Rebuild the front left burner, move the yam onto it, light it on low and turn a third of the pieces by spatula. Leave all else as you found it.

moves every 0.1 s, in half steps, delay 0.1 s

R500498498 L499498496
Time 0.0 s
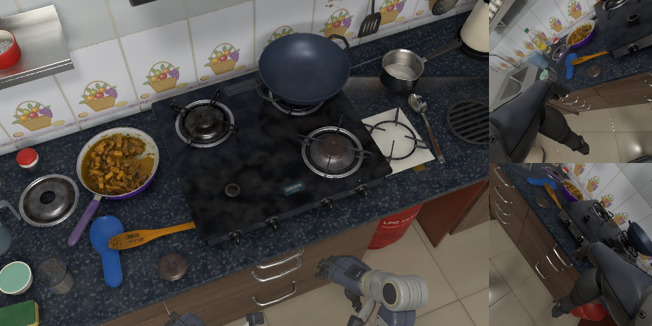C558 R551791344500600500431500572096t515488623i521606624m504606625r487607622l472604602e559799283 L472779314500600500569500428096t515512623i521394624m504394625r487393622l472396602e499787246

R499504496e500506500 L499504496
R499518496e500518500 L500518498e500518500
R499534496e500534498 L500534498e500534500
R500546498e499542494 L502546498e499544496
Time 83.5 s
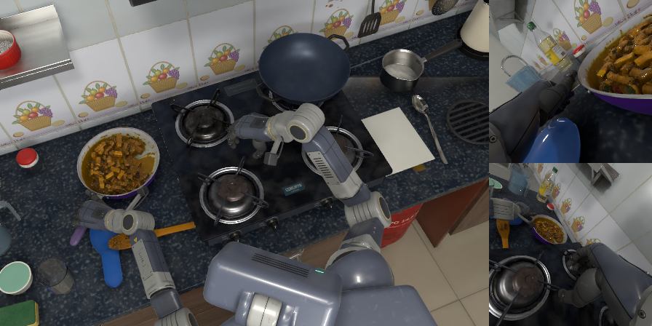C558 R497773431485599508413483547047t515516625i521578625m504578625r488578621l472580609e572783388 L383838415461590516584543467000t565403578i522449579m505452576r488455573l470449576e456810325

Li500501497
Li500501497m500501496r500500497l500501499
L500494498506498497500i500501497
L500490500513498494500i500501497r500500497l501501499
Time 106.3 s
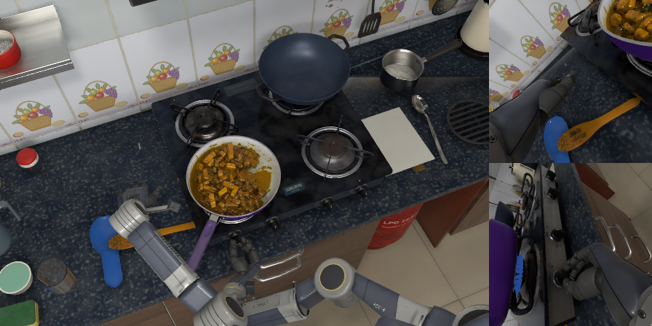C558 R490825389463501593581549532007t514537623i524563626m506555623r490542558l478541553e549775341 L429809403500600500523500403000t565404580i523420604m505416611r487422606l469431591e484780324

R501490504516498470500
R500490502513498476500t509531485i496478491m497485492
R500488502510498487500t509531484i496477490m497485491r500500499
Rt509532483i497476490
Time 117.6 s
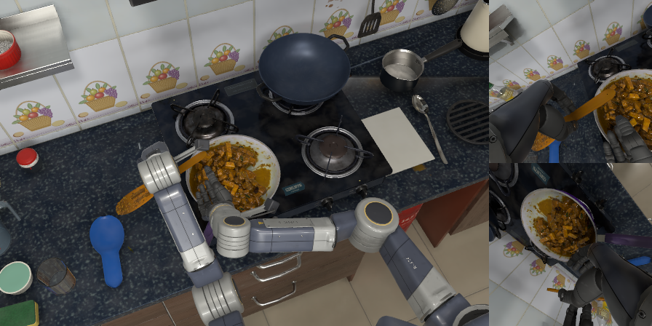C558 R476762404460498591507600505047t515516624i521578625m504577625r488578622l473581609e565748365 L453761408515599509550500413015t511472624i519443625m505442625r490457556l478458551e483764330

Le451498480
Le451494478
Le451490476
Le455486478
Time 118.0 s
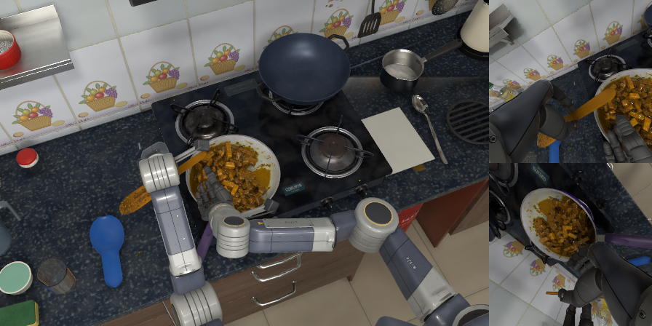C558 R476762404460498591507600505047t515516624i521578625m504577625r488578622l473581609e565748365 L453761408515599509550500413015t512472624i520444625m509442625r490457556l478458551e472764326

Le454482476
Le454478474
Le459474477
Le461470477
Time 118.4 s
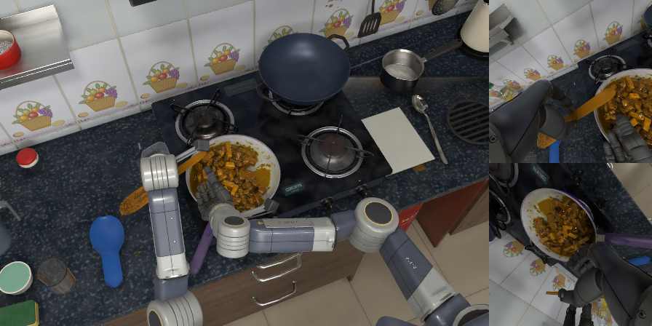C558 R476762404460498591507600505047t515516624i521578625m504577625r488578622l473581609e565748365 L453761408515599509550500413015t512472624i520443625m509442625r490457556l478458551e462761320

Le462466475
Lt510461482m496519489e467464476
Rt500497500i500502500m500503500r500503500l500502500 Le473464481
L506498499499496504500
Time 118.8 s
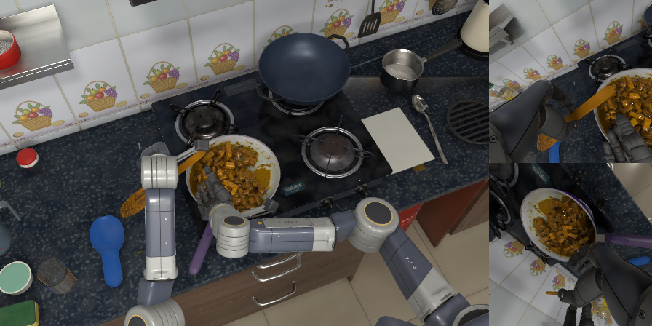C558 R476762404460498591507600505047t515516624i521578625m504578625r488578622l473581609e565748365 L453761408515599509550500413014t515472624i519442625m506444624r490457556l478458551e453754315

Ri500502500 L506500501497490508500t505461482i501523489m501513493
L511502505496486513500t502462482i501524488m502511494
R502498502500502500500 L511504505496484515500t499462483
R496498513502504498500 L510504503494484515500i499523489m498515491
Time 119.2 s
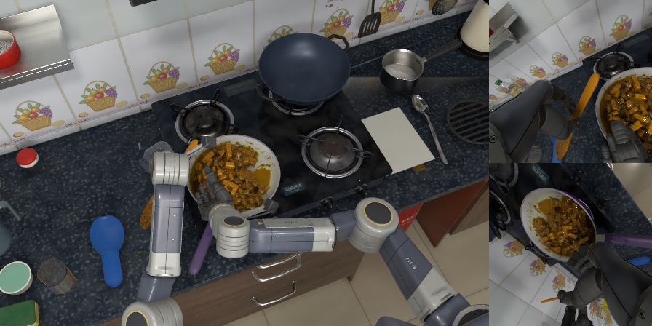C558 R476762404460499592507600505052t515513624i521580625m504580625r487581622l472582609e565748365 L454762409507599507557502418014t519471624i522441626m508444625r490457556l478458551e453750315

R489498524503506496500 L508504503494484515500
R486500532503506494500 L506504503496486513500i497521490m496519489
R486500534503506494500 L506502503495490511500t510464484m495520488
R493498521 L504500501497494506500
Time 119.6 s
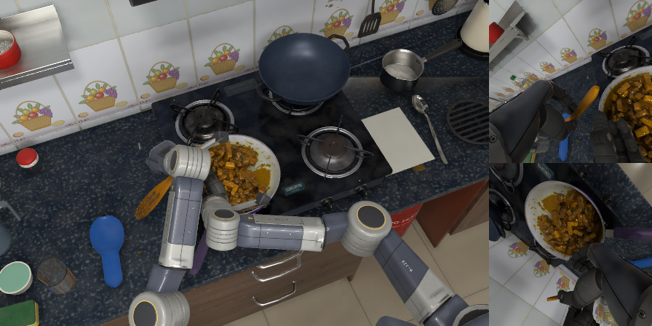C558 R473762410464498593511599506052t515513624i521580625m504580625r487581622l472582609e561747362 L454764410497600503565504424008t509467622i526442625m505447623r490457556l478458551e456748318

Lt514469486i491524490m500509497
hold
R504498498 Lt515469486i489526489
L504498498i492530486m499508495
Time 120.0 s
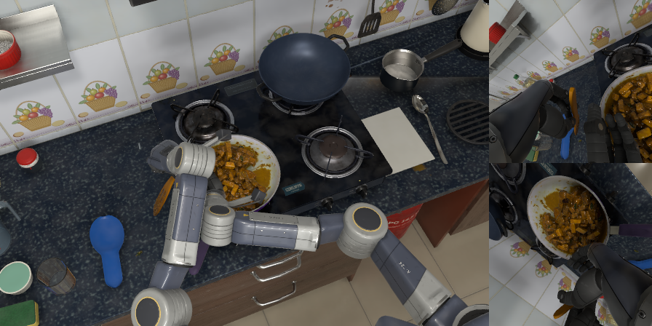C558 R473762412465498594512599507052t515513624i521580625m504580625r487581622l472582609e559746361 L454764410495600502567505425002t509464622i525439627m506455621r490457556l478458551e457747319

hold
Lt514467484
Lt515464483i489532485m499510494
R506498499 L506498497
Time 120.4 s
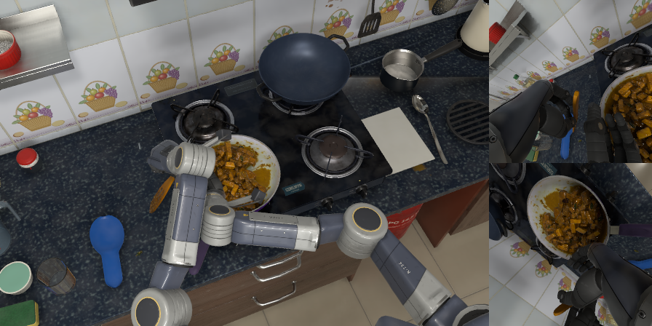C558 R472762412465498594512599507052t515513624i521580625m504580625r487581622l472582609e559746360 L455764410495600502566505425001t509464623i527441627m505455621r490457556l478458551e457747319

Lt516464483i489533485e500494500
hold
Lt518464482i489533484m499510494
hold
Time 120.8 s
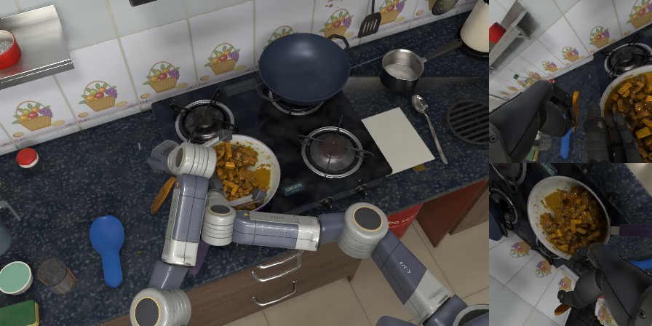C558 R473762412465498594512599507052t515513624i521580625m504580625r487581622l472582609e559746361 L455764410495600502566505425001t509465623i527441628m506455621r490457556l478458551e457747319

Lt518463481i489534483
R513500490
R527500476 Lt519463481i489535482
R543502462 L504498499
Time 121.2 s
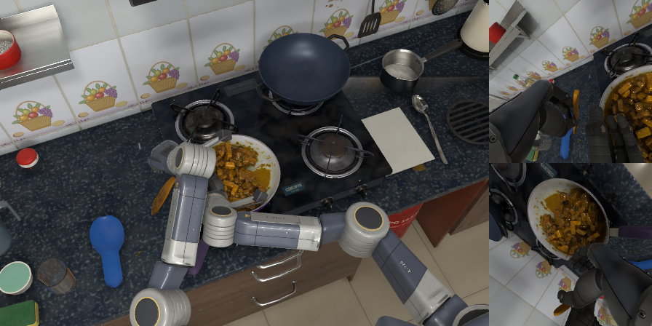C558 R474762411465498594512599507052t515513624i521580625m504580625r487581622l472582609e560746361 L455764410495600502566505425001t510465624i527441628m505456621r490457556l478458551e457747319

R556502450
R568504453500502500500e548510526 L504488498
R580506461500506500500e552508526 L499476496i489536481
R592508476500508500500 L498462496
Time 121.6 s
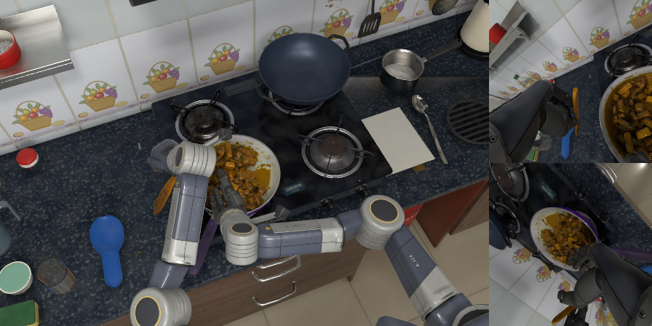C558 R487763401465498594513599507052t515513624i521580625m504580625r488581622l472582609e569749367 L455762410495600502566505425002t513466624i527441628m505457620r490457556l478458551e457746319

R600510491500510498500 L498452496
R603510501502512498500 L499446496
R605512500502512498500 L501444496t501470483i495519490m500504498
R607514500500512498500 L514446500m500501500
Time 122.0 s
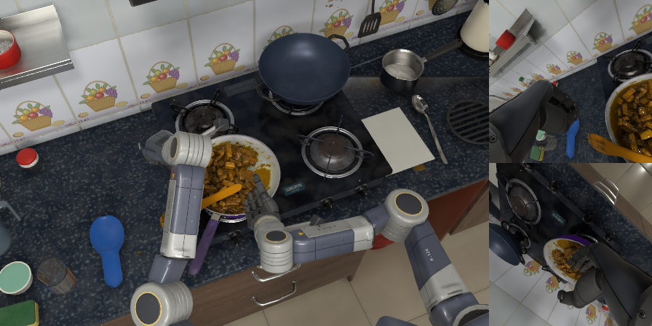C558 R508766400471498596514599506052t515513624i521580625m504580625r488581622l472582609e583752372 L454752410495600502566505425000t520455621i524449626m505465615r490457556l478458551e458740320

R494498499500500500500 L502504498
Lt503475485
Lm500501500
R496498497 Lt504475485
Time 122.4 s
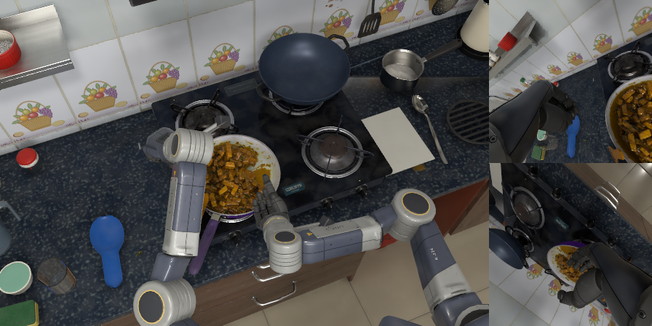C558 R510766400472498596515599506052t515513624i521580625m504580625r488581622l473582609e587753373 L454751410495600502566505425000t516451620i523448626m505465616r490457556l478458551e459739321

Lt504475485i495522489
hold
hold
hold
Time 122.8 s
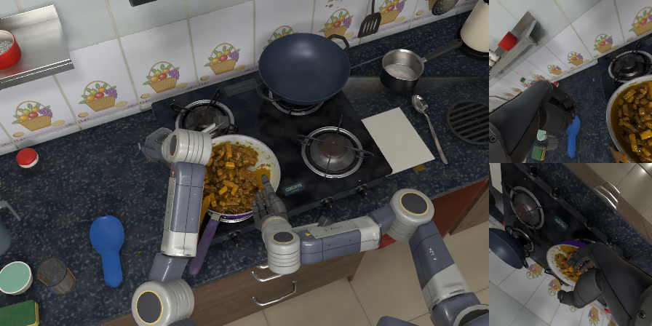C558 R510766400472498596514599506052t515513624i521580625m504580625r488581622l473582609e586753373 L454751410495600502566505425000t516451620i523448626m505465616r490457556l478458551e459739321

L505500495498510500500t503479488i496518491m500498501r500500501
L511502494494520503500t501498498i500499499m501483506r500501502l500500502
L515504494492528503500t499522504i501485500m501471508r500502507l501503505
L519504493492532503500t499532505i501481500m501467508r500502508l500502504
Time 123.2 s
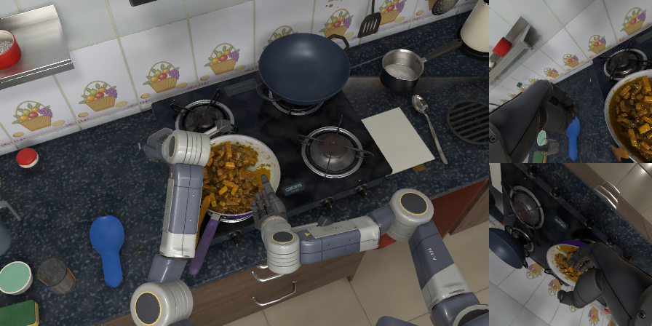C558 R510766400472498596515599506052t515513624i521580625m504580625r488581622l473582609e586753373 L455752409494600500559503419000t517451620i523444626m505458618r490458558l478459552e459740321

L519504493491536505500i500485500l500501503
L519504493491536505500t499516501i500489499m500485501r500500504l500500502
L519504493490536503500
L519504493490536503500l501500502
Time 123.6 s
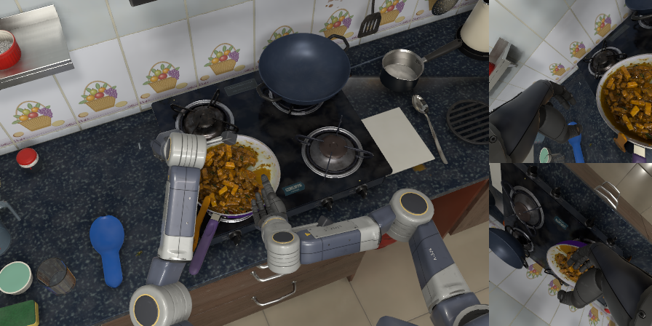C558 R510766400472498596515599506052t515513624i521580625m504580625r488581622l473582609e586753373 L459753408490599495535499406040t515482625i524426625m506427625r490460565l478461557e458741320

L519504493490536503500e500494498
L521506493490536503500l500500502
L519504491491536505500
L519504489491536505500l500500501
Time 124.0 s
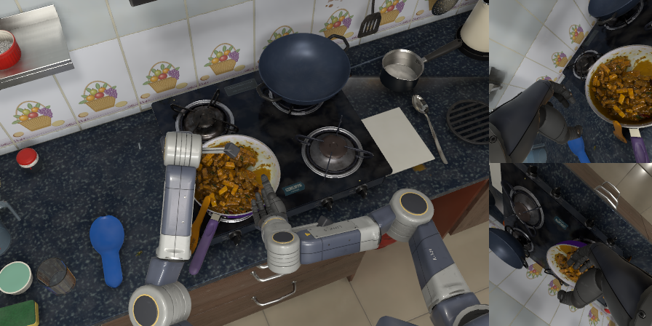C558 R510766400472498596515599506052t515513624i521580625m504580625r488581622l473582609e586753373 L462754407485598491508492401044t515483624i524424625m506424625r490460566l478461559e458740320

L521506491490534503500
L521506493490534503500
L521504491490536503500
L519504491490536503500
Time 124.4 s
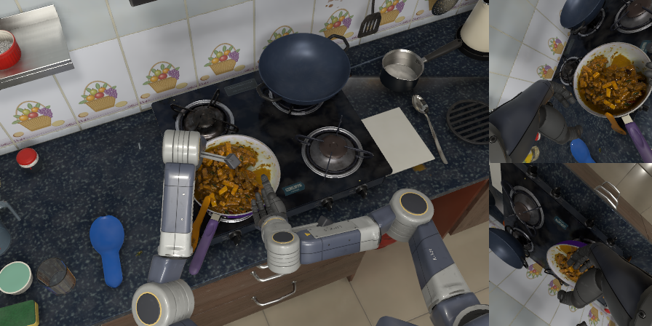C558 R510766400472498596515599506052t515513624i521580625m504580625r488581622l473582609e586753373 L466756406479597488482484403044t515483624i524424625m506424625r490460566l478461559e459740321

L519504491491536505500
L521504491491536505500
L521504491490536503500
L519504491490534503500
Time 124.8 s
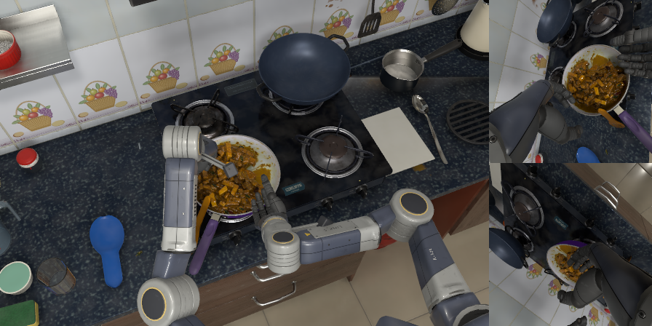C558 R510766400472498596515599506052t515513624i521580625m504580625r488581622l473582609e586753373 L470757404473595488457477413044t515483624i524424625m506424625r490460566l478461559e462739323

L519506491490534503500
L521506491490536503500
L523512489491536505500
L524518487493534505500
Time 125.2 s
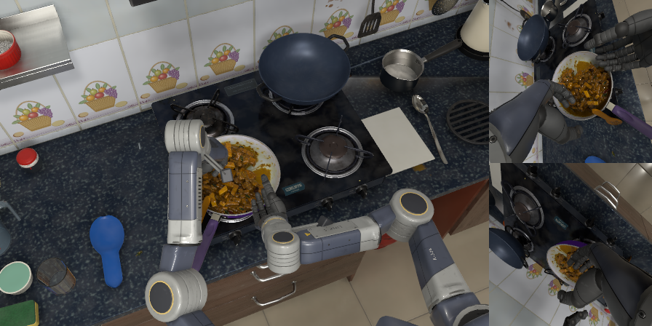C558 R510766400472498596515599506052t515513624i521580625m504580625r488581622l473582609e586753373 L474758403467594489436469430044t515483624i524424625m506424625r490460566l478461559e465738325

L522530485494524503500
L518538486496512501500e491522495
L512536486e489524495
L509526491e493520495
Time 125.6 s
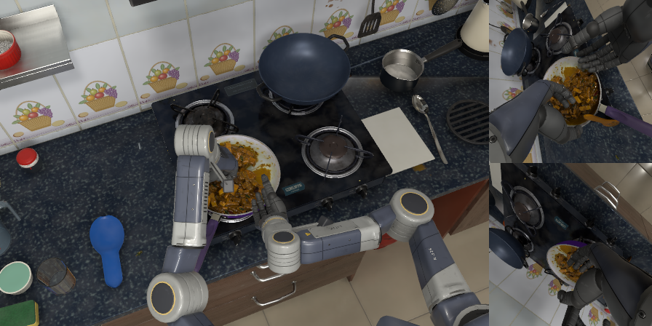C558 R510766400472498596515599506052t515513624i521580625m504580625r488581622l473582609e586753373 L478765401464593491427465442044t515483624i524424625m506424625r490460566l478461559e465741325

L505514493e498510500
Le502506502
hold
hold
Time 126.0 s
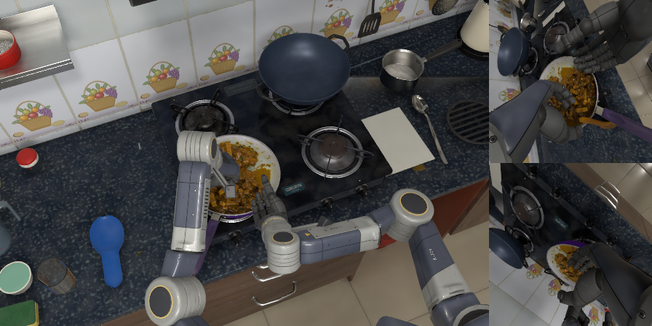C558 R510766400472498596515599506052t515513624i521580625m504580625r488581622l473582609e586753373 L479768400464593490427465441044t515483624i524424625m506424625r490460566l478461559e464745324

hold
hold
L500500498
hold
L500500498
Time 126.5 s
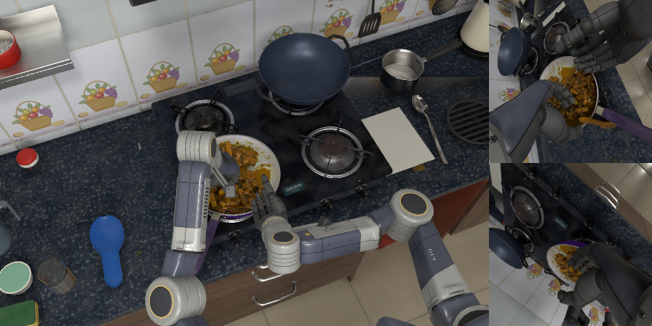C558 R510766400472498596515599506052t515513624i521580625m504580625r488581622l473582609e586753373 L478768400464593490427465441044t515483624i524424625m506424625r490460566l478461559e464745325

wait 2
L499504496
L498510496
L495516495
L493520495
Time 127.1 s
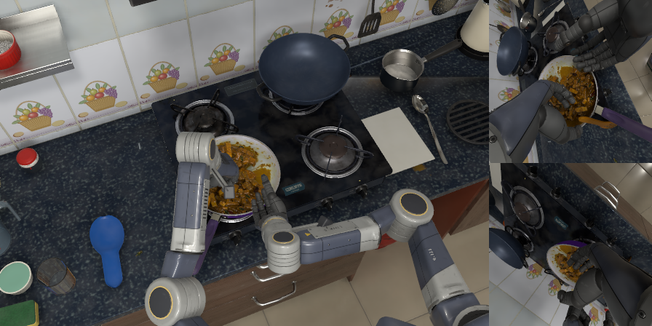C558 R510766400472498596515599506052t515513624i521580625m504580625r488581622l473582609e586753373 L478770400464593490427466441044t515483624i524424625m506424625r490460566l478461559e464746324

L491522493
L491522493
L491520493
L493520495
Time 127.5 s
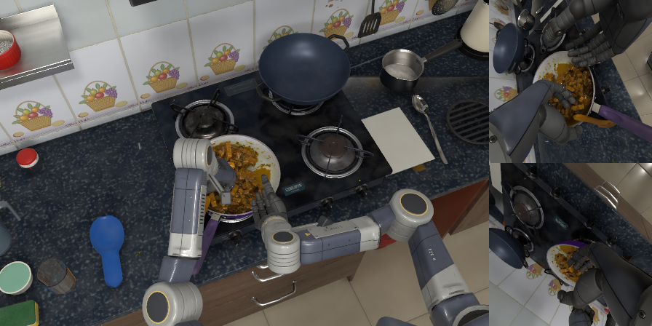C558 R510766400472498596515599506052t515513624i521580625m504580625r488581622l473582609e586753373 L476774399464593490427465441044t515483624i524424625m506424625r490460566l478461559e462749323

L495518495
L495514495
hold
hold
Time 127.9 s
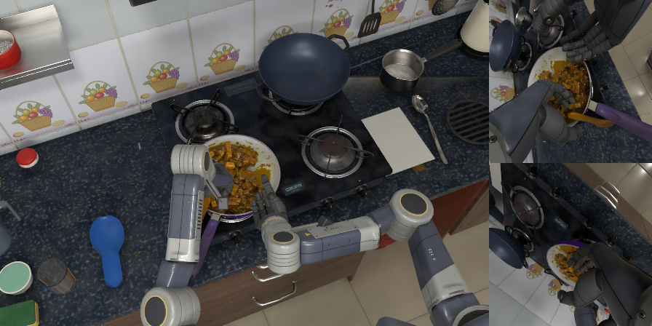C558 R510766400472498596515599506052t515513624i521580625m504580625r488581622l473582609e586753373 L474779398464593490427466441044t515483624i524424625m506424625r490460566l478461559e460752321

hold
hold
hold
L504498498
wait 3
Lt500495500i500504500m500504500
hold
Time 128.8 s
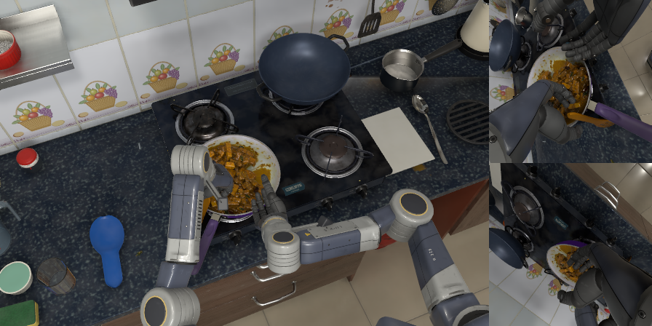C558 R510766400472498596515599506052t515513624i521580625m504580625r488581622l473582609e586753373 L474779398464593490427465441044t515483624i524424625m506424625r490460566l478461559e460752321

Lt500495500i500504500m500504500
Lt500495500i500504500m500504500
Lt500496500i500504500m500504500
Lt500496500i500504500m500504500
